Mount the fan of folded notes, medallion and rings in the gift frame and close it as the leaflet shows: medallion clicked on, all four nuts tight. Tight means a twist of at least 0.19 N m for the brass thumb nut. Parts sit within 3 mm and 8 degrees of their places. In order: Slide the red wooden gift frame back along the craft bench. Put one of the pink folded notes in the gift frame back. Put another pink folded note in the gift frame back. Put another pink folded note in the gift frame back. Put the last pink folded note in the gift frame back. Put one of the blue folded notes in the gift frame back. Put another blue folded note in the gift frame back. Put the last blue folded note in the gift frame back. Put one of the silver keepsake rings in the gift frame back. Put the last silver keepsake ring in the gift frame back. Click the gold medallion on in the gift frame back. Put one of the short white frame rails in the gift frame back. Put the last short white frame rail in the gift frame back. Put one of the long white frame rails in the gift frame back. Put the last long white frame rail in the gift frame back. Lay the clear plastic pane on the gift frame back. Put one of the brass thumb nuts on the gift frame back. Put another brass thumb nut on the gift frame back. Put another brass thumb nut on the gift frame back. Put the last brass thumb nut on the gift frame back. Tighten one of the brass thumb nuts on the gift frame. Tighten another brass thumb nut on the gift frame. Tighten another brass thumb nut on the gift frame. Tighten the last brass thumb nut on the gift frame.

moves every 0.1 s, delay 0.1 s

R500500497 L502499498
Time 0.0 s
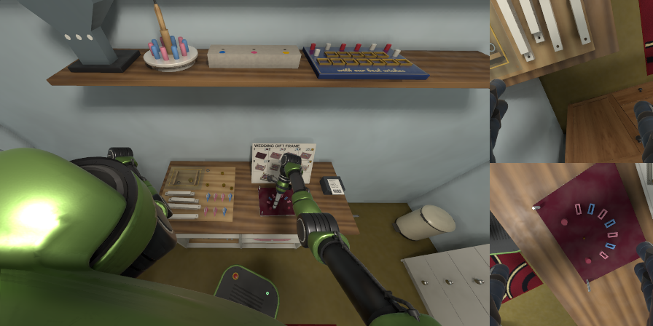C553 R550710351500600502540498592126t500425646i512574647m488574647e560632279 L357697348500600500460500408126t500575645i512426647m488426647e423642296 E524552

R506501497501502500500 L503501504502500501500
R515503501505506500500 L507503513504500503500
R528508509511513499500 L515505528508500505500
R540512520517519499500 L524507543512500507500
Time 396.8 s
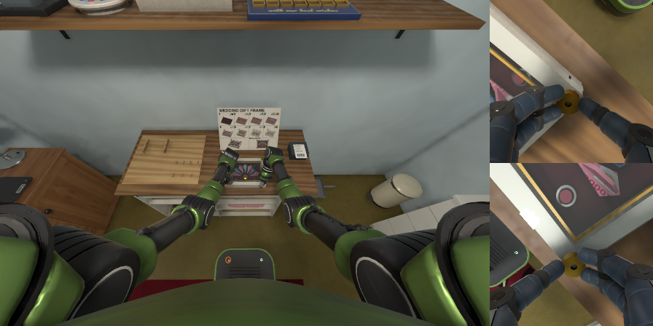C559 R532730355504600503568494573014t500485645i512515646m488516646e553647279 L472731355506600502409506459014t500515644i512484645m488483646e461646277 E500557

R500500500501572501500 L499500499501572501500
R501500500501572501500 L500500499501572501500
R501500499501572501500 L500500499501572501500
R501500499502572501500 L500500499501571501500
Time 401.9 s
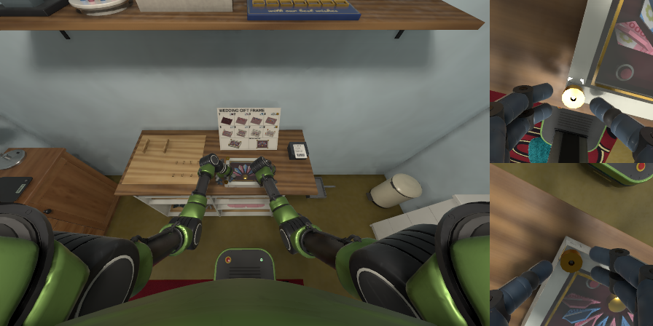C559 R533728356496600495429494430038t500472645i512527646m488527647e549653262 L473728355495600496593506537037t500528645i512473646m488473647e450653263 E500557

R500506500502433500500 L500506501502433500500
R499506501502437501500 L500506501503438500500
R499505501503450501500 L501505501503450500500
R500502501503470501500 L501503501503469500500
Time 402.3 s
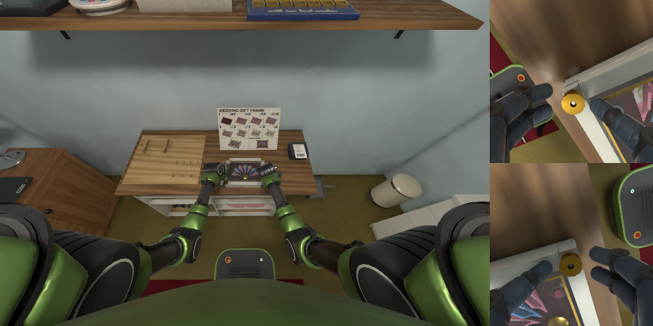C559 R532730356500600494496494400038t500472645i512527646m488527647e553655256 L472731356498600495542506590037t500528645i512473646m488473647e451655256 E500557

R500501500502487501500
L500500499
hold
hold
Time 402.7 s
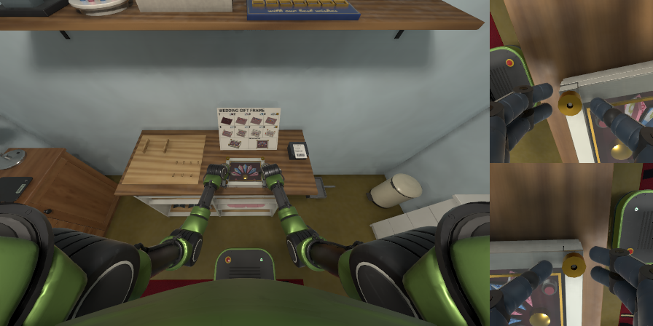C559 R532730357500600496508496400038t500472645i512527646m488527647e553655255 L473731356499600496531504595037t500528645i512473646m488473647e451655255 E500557

Rt500507500i500494500m500493500 Lt500493500i500507500m500508500
Rt500512500i500489500m500488500 Lt500489500i500512500m500512500
Rt500512500i500489500m500488500 Lt500489500i500512500m500512500
Rt500501500i500499500m500499500 Lt500499500i500501500m500502500
Rt500504498i500497499m500497498 Lt500496498i500503498m500504498
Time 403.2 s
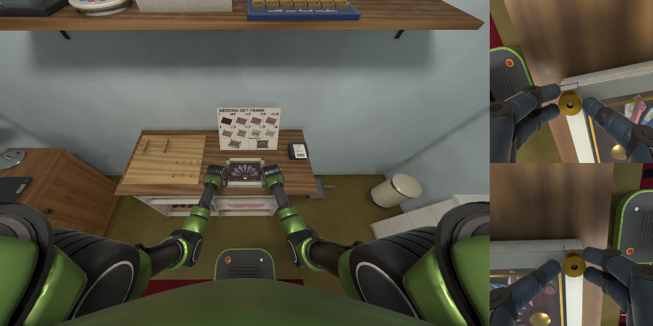C559 R532730356500600496508496400018t500482646i512518646m488518647e553655255 L473731356499600496531504595018t500519645i512483647m488483647e451655255 E500557

Rt500509496i500494498m500493497 Lt500491496i500506497m500507496
Rt500512495i500491497m500490497 Lt500488495i500508497m500509496
Lt500489496m500508497
R500500498500508500500i500492497 L500499498500509500500m500509497
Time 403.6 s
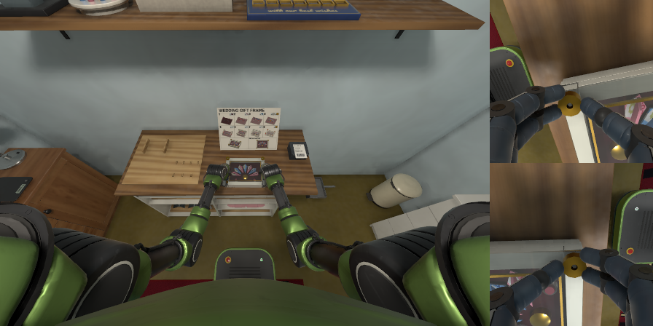C559 R532730356500600496508496400016t500484644i512517646m488517646e553655255 L473731356499600496531504595016t500517644i512485645m488484646e451655254 E500557

R501499497500527500500m500490497 L501499497500527500500t500494499i500503500m500506499
R501499497500544500500 L501499497500544500500t500493498i500503499
R501499497500558499500m500491497 L501499496500557500500t500491497i500504499m500507498
R501500498500565499500 L501499496500565499500t500489496i500505498
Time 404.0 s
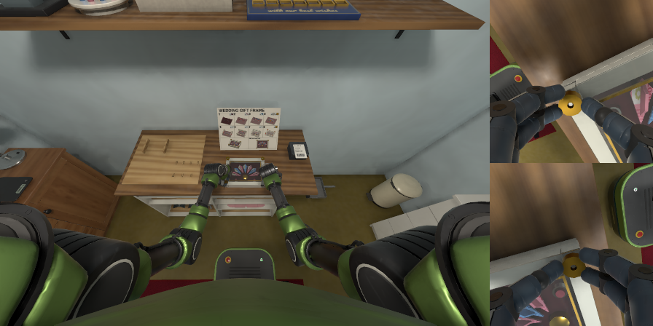C559 R533730356498600495465495406016t500483644i512516645m488516646e552655257 L473731356496600497568505573016t500518645i512485645m488485646e451655257 E500557

R501499498500570499500 L501500496500570499500i500506498m500507497
R501499497500571499500 L501500496499572499500
R501499497500572498500 L500499495499572499500i500505498
R501499497500572498500 L500499495499572499500t500489496
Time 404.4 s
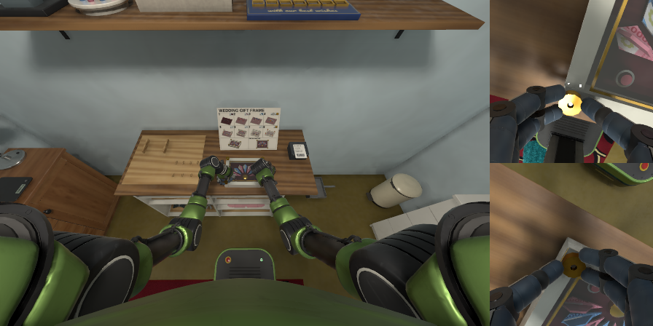C559 R533731356495600498407495464016t500484644i512516645m488516646e547651267 L473731356495600501600505498016t500518645i512485645m488485646e451651268 E500557

R500499496499572499500 L499499494499572499500
R500498496499572499500 L499499494498572500500
R500498496499572500500 L498498494498572500500
R500498496499572500500 L498498494498571501500
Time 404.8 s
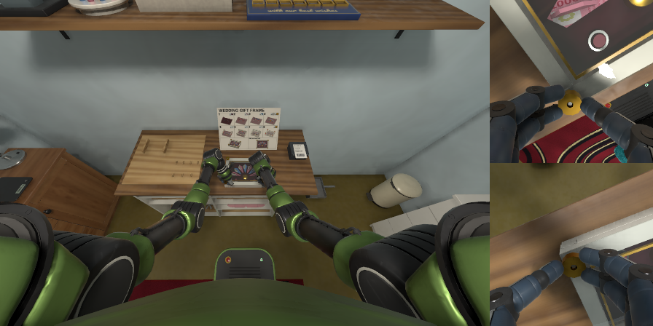C559 R533731355496600503412495548016t500484644i512516645m488516646e544645279 L473731355497600504563505422016t500518644i512485645m488485646e453645281 E500557

R500498496499572500500 L497498494498571501500
R499498496499572500500 L497498494499571501500i500507497
R499497497499572500500 L497497496499572501500t500492497i500510497
R499497498500572501500 L498497498500572500500i500513496
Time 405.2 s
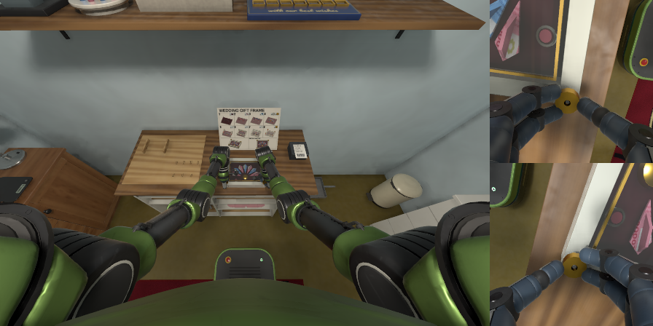C559 R533731354500600504479496598015t500484644i512517645m488517646e547642286 L472731354501600504482504402014t500514643i512481646m488484646e459641286 E500557

R499497499500572501500 L499497499501572501500t500495499m500508498
R499498499501572502500 L499497499501572501500
R499498500501572501500 L500498499501572501500t500495498
R499499500501572501500 L500499498500572501500m500507498
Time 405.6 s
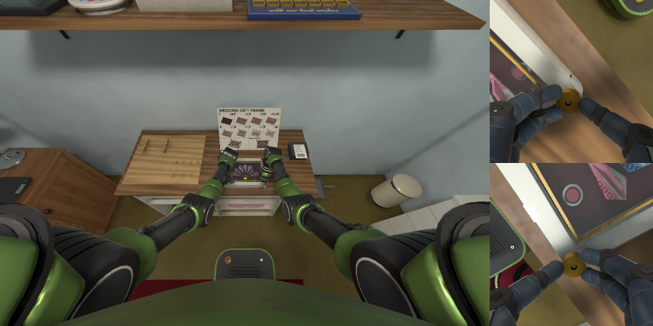C559 R532730354504600503560495580016t500484644i512516645m488516646e552645281 L472731355505600502414505449014t500515644i512483646m488485646e461645280 E500557

R500499500501572501500 L500499498501572501500t500493497
R500499500501572502500 L499500499501572501500
R500500500501573502500 L499500499501572501500
R500500500501573501500 L500500499501573500500
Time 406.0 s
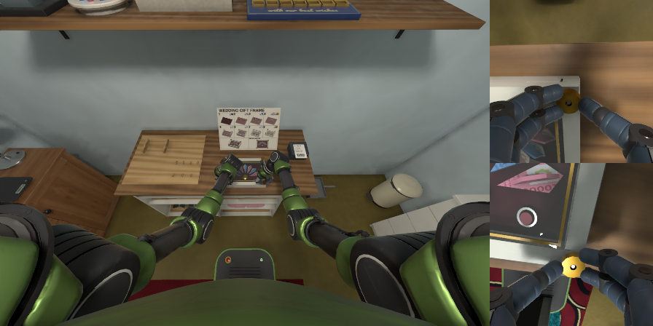C559 R532731355505600499600495506016t500483644i512516645m488516646e555651269 L472731355505600497405505532014t500515644i512483646m488486646e459651268 E500557

R500500499502572500500 L500500498502573500500
R501500499502571500500 L500500498502572500500
R501500499502567500500 L499500498502567500500
R501500499502563500500 L499500498502562500500i500509496m500505498
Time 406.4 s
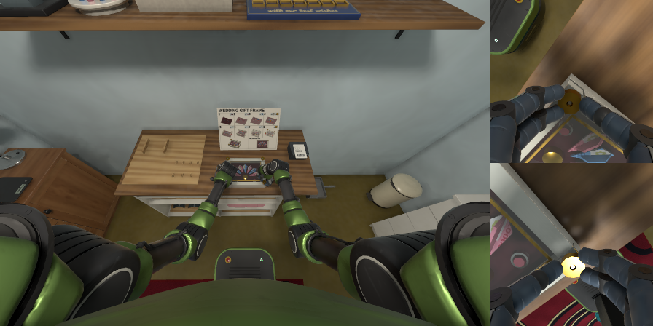C559 R532731356504600495570494429016t500483644i512515645m488516646e555655258 L473731355502600494463506593014t500516644i512485646m488486646e454654257 E500557

R500500499502550500500 L499500499502550499500
R499500499502531500500 L498500499502531499500
R499500499502514500500 L498500500502514499500
hold
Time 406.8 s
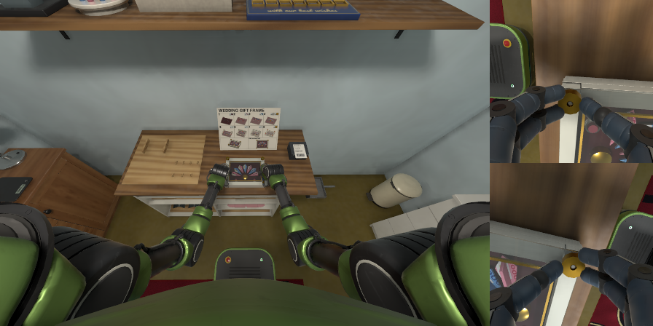C559 R532731356501600496532495405016t500483644i512516645m488516646e554655255 L473731356499600495507505600014t500517644i512485645m488486646e452655255 E500557

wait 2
Rt500506498i500497499m500495498 Lt500495498i500505498m500503499
Rt500501500i500499500m500499500 Lt500499500i500501500m500501500
Rt500498500i500501500m500501500 Lt500501500i500499500m500499500
Rt500497500i500502500m500502500 Lt500503500i500498500m500497500
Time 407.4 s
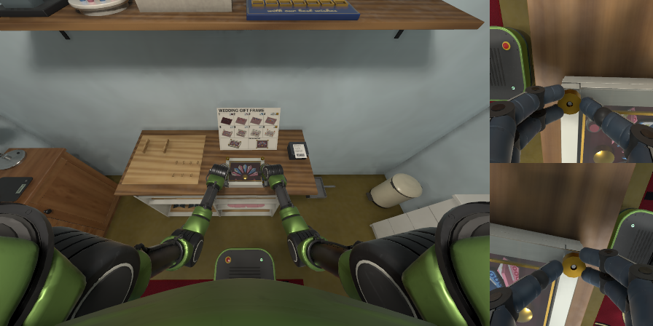C559 R532731356501600496531496405018t500482644i512517646m488517646e554655255 L473731356500600496508505600016t500518644i512484646m488485646e452655255 E500557

Rt500496500i500503500m500503500 Lt500504500i500496500m500497500
Rt500493500i500507500m500508500 Lt500508500i500492500m500491499
Rt500493500i500508500m500508500 Lt500507501i500492501m500489500
Rt500495501i500506501 Lt500506501i500493501m500490500
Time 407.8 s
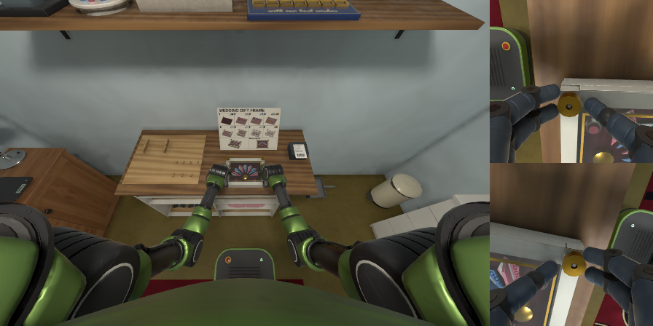C559 R532731356501600496531496405031t500475644i512523646m488524646e554655255 L472731356500600496507504600031t500525645i512477646m488476646e452655255 E500557

Rt500497501 Lm500496501
hold
R500499498500491500500i500501500 L500499498500492500500m500501500
R500497498500474500500 L500497497500474500500
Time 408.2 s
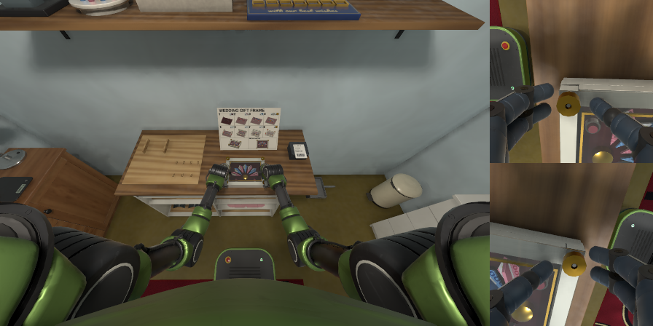C559 R532731356502600496533496406037t500473645i512526647m488527646e554655255 L472731356500600496505504600038t500528645i512474646m488472647e452655255 E500557

R500495498500457500500 L500495498500457500500
R499494498500444500500 L500494498500445500500
R499494498500437501500 L499494499500438501500
R499495498500434501500 L499496499500435501500
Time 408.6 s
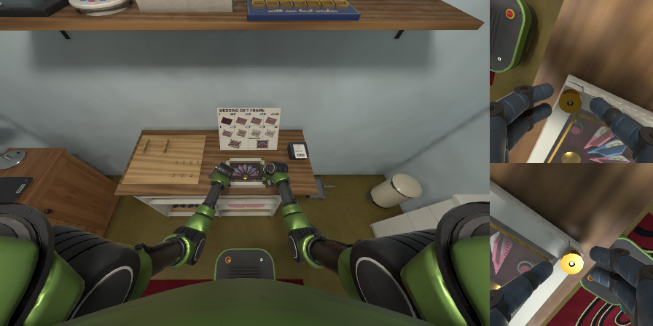C559 R532729356505600497580495441037t500473645i512527646m488527646e555655259 L472729356503600496449505586037t500528645i512474646m488473647e455654258 E500557

R499497498500433501500 L499497499501434501500
R499499498500433501500 L499499498500433501500
R499499497499433501500 L499499497500433501500
R500499496499433501500 L499499496499433501500
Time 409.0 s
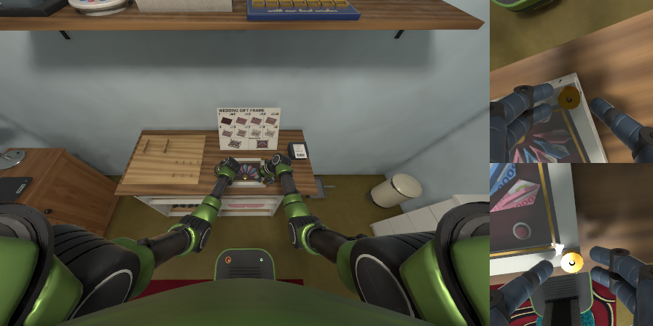C559 R532728356505600502598495517037t500473645i512527646m488527646e555651270 L472728355505600500403505523037t500528645i512474646m488473647e459651268 E500557

R500499495499433500500 L499499495499434501500
R500499495499433500500 L499499495499434500500
R500498496499433500500 L500499495499434500500
R501498496499433499500 L499498495499433500500
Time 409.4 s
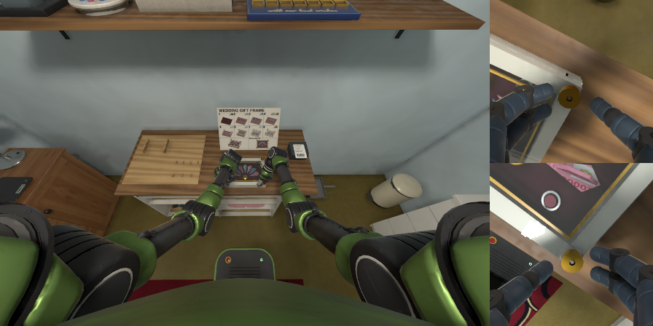C559 R532728355502600505556495583037t500473645i512527646m488527646e552646281 L472728355503600503416505446037t500528645i512474646m488473647e461645279 E500557

R501498496499433499500 L500498496499433500500
R502499496499433499500 L500498496499433499500
R502499496499433499500 L501499496499434499500
R501498498500432499500 L501498497500434499500
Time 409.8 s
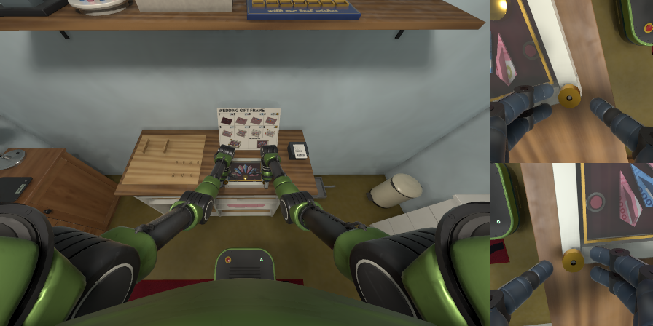C559 R533728354498600504479496598037t500473645i512527646m488527646e547642285 L472729354500600504480504402037t500528645i512474646m488473647e459642285 E500557

R501497499501432499500 L501498498500433499500
R501498499501433499500 L501499498500433499500
R501500499500433499500 L501500497500433499500
R501503499500433499500 L501502499500433499500
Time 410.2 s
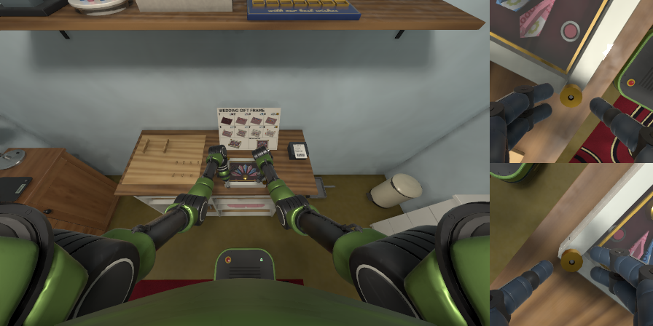C559 R533728355495600502415495552037t500473645i512527646m488527646e545645279 L473728354497600503557504418037t500528645i512474646m488473647e454645281 E500557

R501505500500432499500 L501505499501433499500
R501507500501433499500 L501507500501433499500
R500507500501437500500 L501507499501437499500
R501504499501455500500 L501504499501456499500
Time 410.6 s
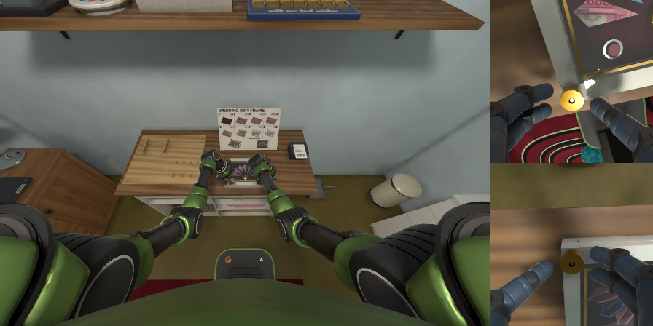C559 R533730356496600498403495475037t500473645i512527646m488527646e546650269 L473730355496600500598504483037t500528645i512474646m488473647e451650271 E500557

L500502499501477500500
hold
R500501499 L500501499
R500501499501500500500
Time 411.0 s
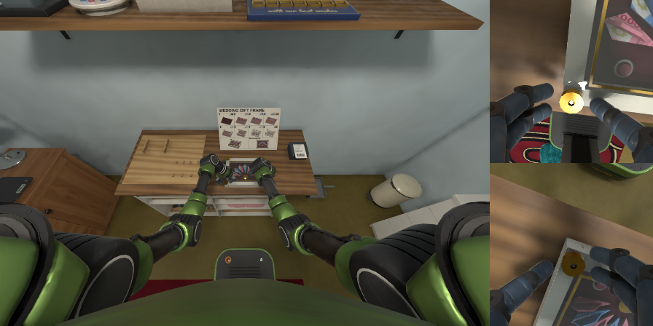C559 R533730356496600497411496455037t500473645i512527646m488527646e547652267 L473731355496600499600504503037t500528645i512474646m488473647e450652268 E500557

Rt500504500i500496500m500497500 Lt500496500i500504500m500504500
Rt500512500i500488500m500489500 Lt500488500i500512500m500512500
Rm500489500 Lt500488500m500512500
R500500498t500504500i500493500m500493500 Lt500498500i500501500m500501500
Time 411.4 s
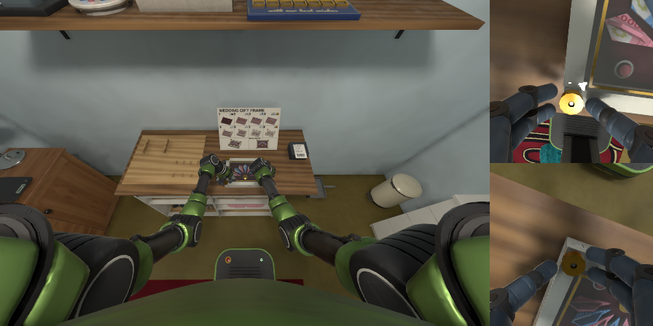C559 R533730356496600498411496455024t500480645i512520647m488521646e547652266 L473731355496600500600504503024t500521646i512480647m488479647e451652267 E500557

Rt500506498i500495499m500496499 Lt500495497i500503498m500503498
Rt500514493i500489495m500491496 Lt500485493i500510496m500509496
Rt500523489i500482492m500484493 Lt500477489i500517493m500517493
Rt500522489i500482492m500484493
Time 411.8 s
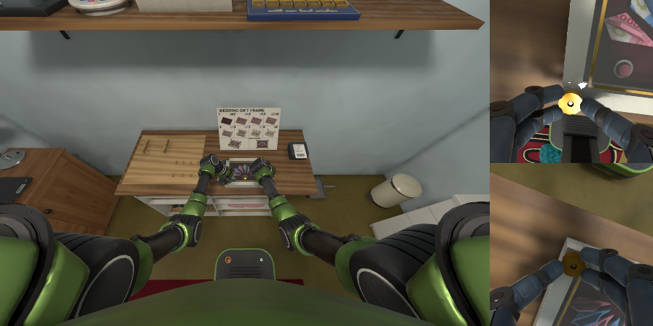C559 R533731356496600498411496455014t500485644i512517646m488515645e547652266 L473731355496600499600504503014t500516644i512485645m488486645e450652267 E500557

R500499498500503500500i500481493m500484494 L499499498500503500500t500478490i500516494m500514495
R500499497501522500500 L499499498501520500500
R500499496501543500500t500515494i500486495m500488496 L499499498501540499500
R500499496501558500500t500514494i500488495m500490496 L499499497501554499500
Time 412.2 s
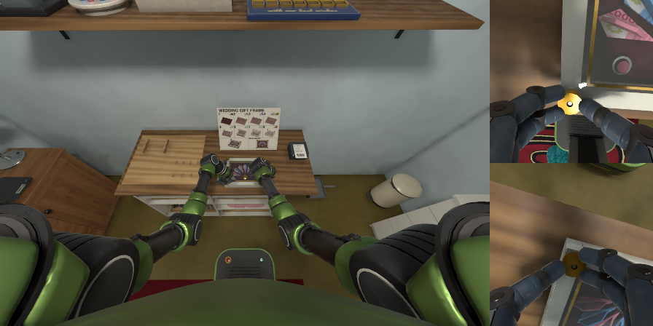C559 R533731356496600500403496476013t500485644i512516646m488515645e546651269 L473731355496600501598505483013t500516644i512485645m488486645e451650270 E500557

R500499496500563499500t500515494i500487495m500489496 L499499497500560499500
R500499496499565499500t500518492i500485494m500487495 L498499496499561500500
R499499496499565499500t500520490i500483493m500485494 L498498496499561500500
R499498496499565500500t500521490m500484494 L498498496499561500500
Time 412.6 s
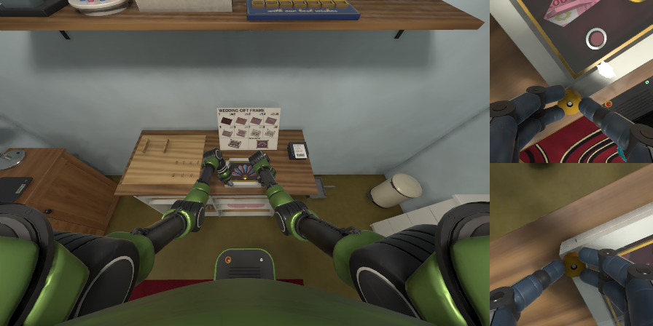C559 R533731355496600503409496542013t500485644i512516646m488515645e544647278 L473731355497600504570505428013t500516644i512485645m488487645e452647279 E500557

R499498496499566500500 L498498496499561500500
R499498496499566500500 L498497497499561500500
R499497497500566500500 L498497497500561500500
R498497497500566500500 L497497498500561500500t500481491i500517493m500515494
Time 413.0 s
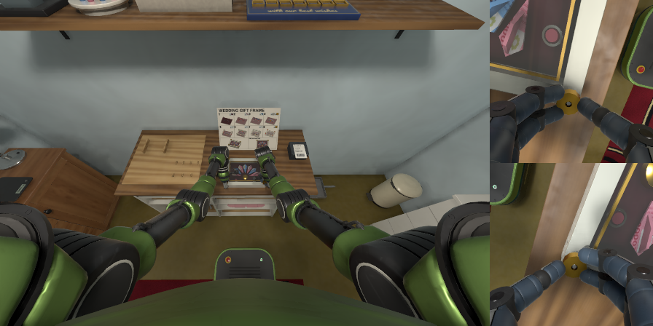C559 R533731354500600503474497597013t500486644i512516646m488515646e546641287 L473731354501600504495504400012t500514643i512484646m488485645e457641287 E500557

R498497498501564500500 L497497498500559501500
R499497499501554501500 L498497499501550501500i500519492m500517493
R499498499501542501500 L498496500501539501500
R500498499500534501500 L499497500501532500500
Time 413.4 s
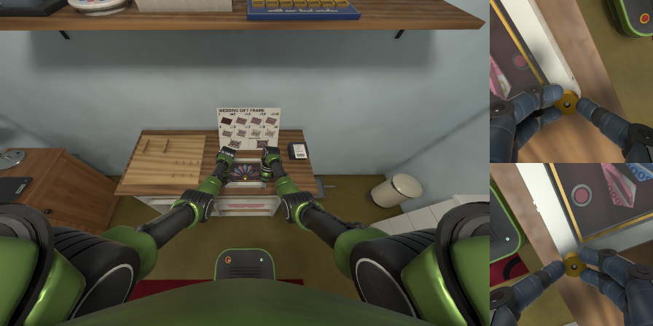C559 R532731354503600503539496592013t500485644i512516646m488515646e550643284 L472731354503600502438503421012t500513643i512484646m488484645e460642285 E500557

R500498499500530501500 L499497499501528500500
R500499499500530501500 L499498499501527500500
R500499499501530500500 L499498499500527501500
R500499499501530500500 L499498499500527501500
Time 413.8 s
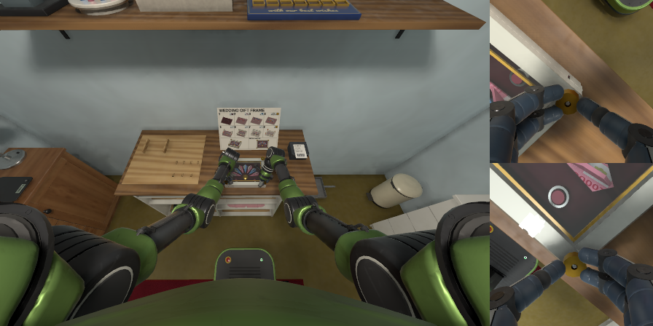C559 R532731355503600501569497572013t500485644i512516646m488516646e552645281 L472731354504600501416504446012t500514643i512484646m488485645e462644281 E500557

R500499499501530500500m500483492 L499498499500527501500
R500499499501530500500 L499498499501527500500
R500499499501530500500 L499498499501527500500
R501499499501530500500 L499499499501527500500
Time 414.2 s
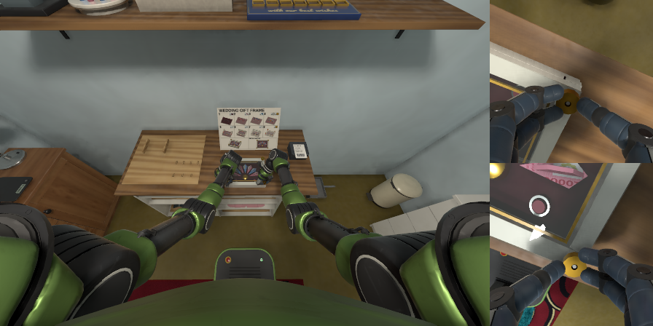C559 R532731355504600501589496545014t500485644i512515646m488517646e554648276 L472731355504600500403504476012t500514643i512484646m488485645e461646277 E500557

R501500499501530501500 L500499499501527500500
R501500497500530500500m500480492 L500499498501527500500
R501500497500528500500 L500499498500525500500t500483492
R501500496500520500500t500520491i500488494m500478491 L500499498500518501500
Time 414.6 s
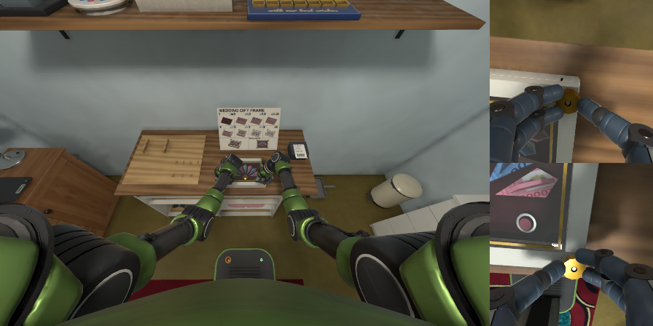C559 R532731355504600499599496512012t500486644i512512645m488518646e555650271 L472731355504600499400504508012t500514643i512484646m488486645e460649271 E500557

R501500497501511500500
hold
hold
hold
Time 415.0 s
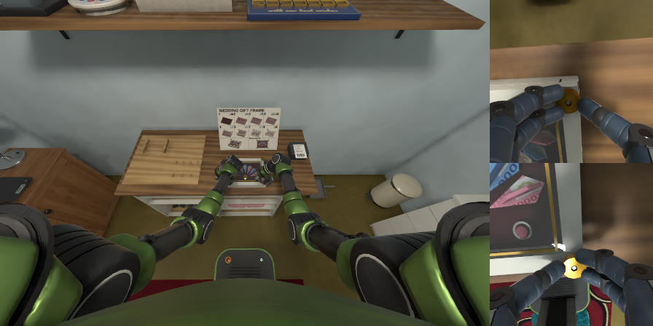C559 R532730356504600499600496503012t500485644i512512645m488517646e555651269 L472731355503600499401503515012t500514643i512484646m488486645e460649271 E500557

hold
hold
L499498497
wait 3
R501500497501508499500 L499498497501508499500
R501500497502515499500 L499499497501516499500
R501501497502521499500 L499499497501521499500i500520491
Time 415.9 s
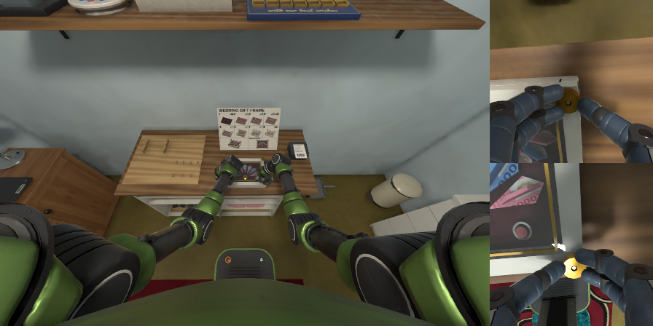C559 R532730355504600499600496498012t500485644i512512645m488517646e555652267 L472731355504600499402504520012t500514643i512484646m488486645e459650268 E500557

R501501497501521499500i500490496m500479490 L499499497501521500500
R501501497501515500500 L499499497501515500500
R500502497500508500500 L499499497500509500500
R500502496t500518492i500492497
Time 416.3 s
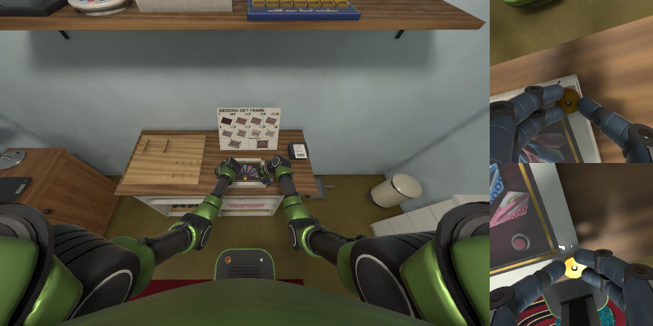C559 R532730356504600500597496477008t500488643i512510644m488516645e555653264 L472731355504600499408504539012t500514643i512484646m488486645e458651266 E500557

R500504496i500490496m500485495
hold
R500505496500502499500t500515493i500489495m500483494 L499499497500502500500
R500506495500507499500 L499499497500511500500
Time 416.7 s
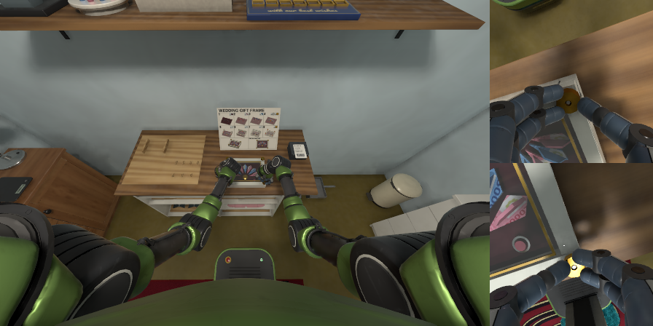C559 R532730356504600499597496476005t500490642i512509644m488516645e555653264 L472731355504600499409505541012t500515643i512484646m488487645e458651266 E500557

R499508495500514499500 L499499497500520501500
R500508495500519499500 L499499497500527501500
R500508495500522499500t500514493i500490495m500484494 L499499497500529500500
R500508495500522500500t500511496i500493497m500486496 L499499497500530500500
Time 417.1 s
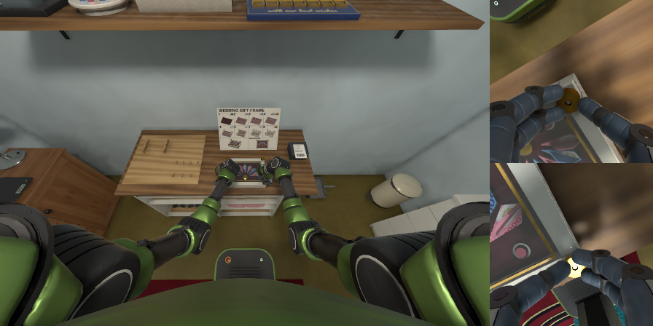C559 R532730357505600499590495458004t500491642i512508644m488517645e555654262 L472731356504600498422504563013t500515644i512483646m488487645e457653263 E500557

R500508495500522500500t500507498i500497498m500489497 L498499497500531500500
R500508495500522500500t500503499i500500499m500491498 L498499497500531500500t500482492i500522490m500512494
R500509494500521499500 L497499497500528500500t500481492i500523489m500510495
R499509494500515499500t500504499i500499500m500490498 L496499497500520501500i500524489m500507496
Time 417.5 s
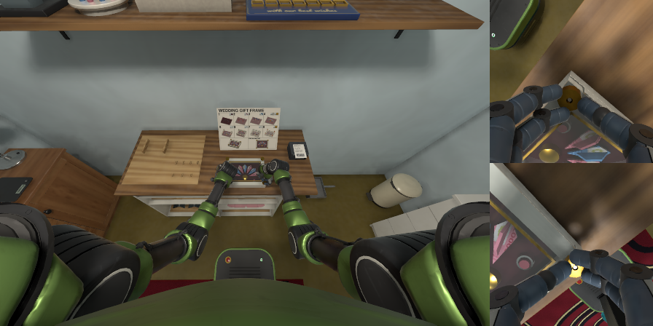C559 R532729357504600497577495436003t500492641i512506643m488517645e554654259 L473731356503600496449505586010t500515643i512482646m488493642e454654259 E500557

Rt500505499 Lm500505498
R499509495500503500500t500506498i500499500m500489497
L495501496500502500500t500483493i500527488m500504499
Rt500507497i500498499m500487496 L495502496
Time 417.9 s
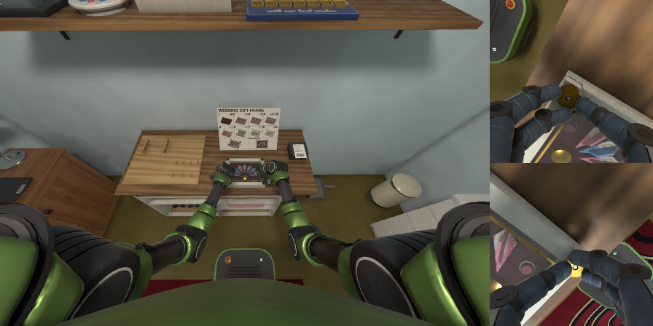C559 R532729357504600497572495431002t500492642i512506643m488517645e554655259 L473730357502600497456504590007t500512643i512481646m488494643e454654258 E500557

Rt500508497 Lt500488496i500526488m500503499
Rt500509496i500497498m500486496 Lt500486494i500520493m500507497
R498509494500502500500t500510496i500496498 L495504497499501501500t500487494i500519494m500506497
R498509495499508500500t500511495m500485495 L495504497498507501500t500489494i500516495m500504497
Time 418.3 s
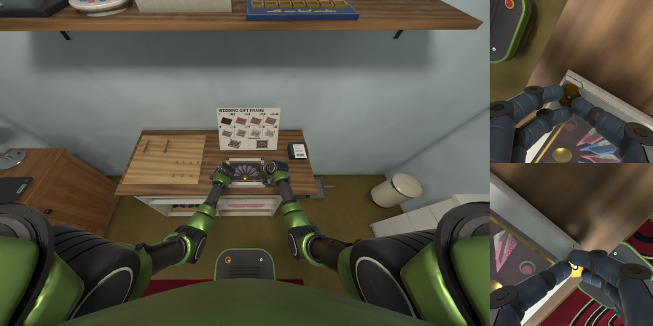C559 R532729358503600498572496431002t500492642i512506643m488517645e554655259 L473730357503600497457503590003t500509642i512483645m488494644e454655258 E500557

R499510495499515500500 L495504497498514501500t500491496i500515496m500503498
R499509495499520500500 L495504497498519501500t500494498i500513497m500501499
R498509495500521499500 L495504496499520501500t500493497i500514496
R498509494500515499500 L495505496500515501500
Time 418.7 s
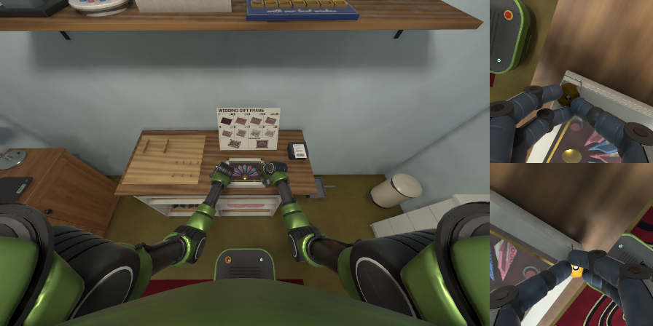C559 R532729358503600496557495418002t500492641i512505642m488518646e554655258 L473730357501600495474505596002t500508642i512482646m488495644e453655258 E500557

Lt500494498i500513496m500499499
R498509495500503500500t500511495i500497499m500483495 L494505496t500495498
Li500512497m500498500
Rt500509496i500499500m500485495
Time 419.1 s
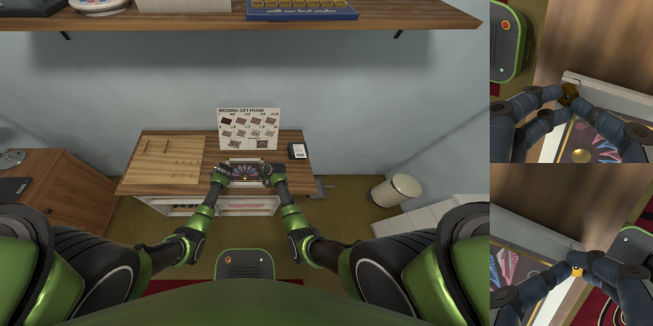C559 R532729358502600496552496414001t500492641i512503641m488518646e553655257 L473730357500600496481504598002t500509642i512483646m488496642e453655257 E500557

Rt500505499i500503502m500488497 L494505497
R499509498t500501500i500506502m500491498 L494505500
R499509503t500497502i500510504m500494500 L494505505
R499509511t500496503m500495500 L494505512
R499509519 L494505520
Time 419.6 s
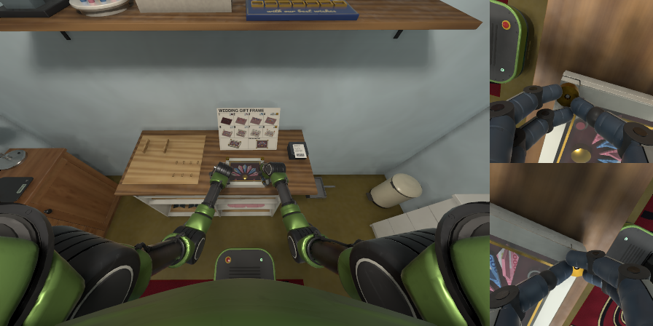C559 R532730359502600496551495414002t500493641i512504642m488519646e553655261 L473730359501600495481505598002t500507642i512481647m488494643e453654260 E500557

R499509525t500497501m500493499 L495506527t500498499
R500509529501500499500m500488498 L496506530t500499500i500519495m500502499
R502509528t500501499i500501500 L498506528t500497499i500527493m500504499
R505509525t500502499i500499500m500475497 L499507524t500492495i500538489m500507496
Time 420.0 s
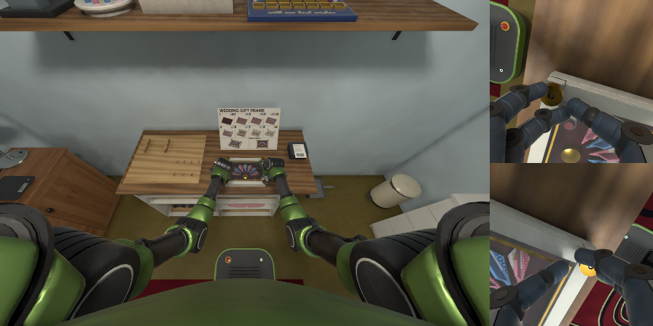C558 R531730367502600493550493414020t500489644i512512645m488539648e553652273 L473729367500600493481507598009t500504640i512462649m488493643e456652272 E500557

R505509518t500503499i500498499m500468496 Lt500491495i500546488m500508496
Rt500503499i500498499m500465496 L501507512t500492495i500548487m500508496
Rt500503499i500498499m500467496 Li500542488
Rt500503499i500498499m500467495 Lt500495497
